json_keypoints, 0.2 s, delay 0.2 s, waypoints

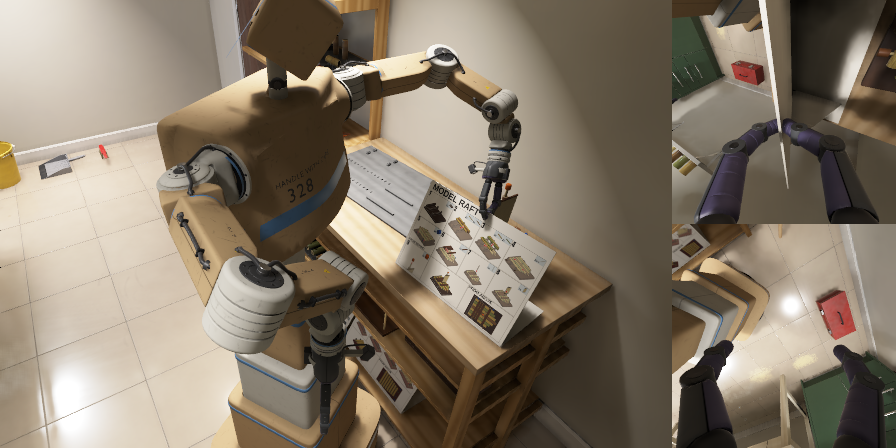R 280 -286 203, -1 -7 -100, 49 -87 5, 119, tips 0 -68 146, 0 67 147. L 423 378 269, 10 -57 -82, 40 78 -49, 0, tips 0 4 145, 0 -8 146. Base. Camera 539 -728 1010, -38 70 -60, 88 48 1
{"right": {"points": [281.5, -278.1, 323.0, 246.1, -225.6, 199.7, 314.4, -346.3, 206.9], "thumb": [0.0, -68.2, 146.2], "index": [0.0, 67.3, 146.6]}, "left": {"points": [410.8, 445.8, 367.2, 427.0, 385.3, 264.3, 419.1, 369.8, 274.1], "thumb": [0.0, 3.9, 145.1], "index": [0.0, -8.4, 146.3]}, "base": [0.0, 0.0, 0.000]}

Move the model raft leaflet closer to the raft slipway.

{"right": {"points": [281.5, -278.7, 323.6, 246.0, -226.0, 200.3, 314.5, -346.9, 207.4], "thumb": [0.0, -68.1, 146.2], "index": [0.0, 67.3, 146.5]}, "left": {"points": [417.6, 466.9, 356.9, 433.7, 406.6, 254.0, 425.8, 391.0, 263.8], "thumb": [0.0, -21.3, 130.0], "index": [0.0, 34.3, 111.0]}, "base": [0.2, 0.0, -0.001]}
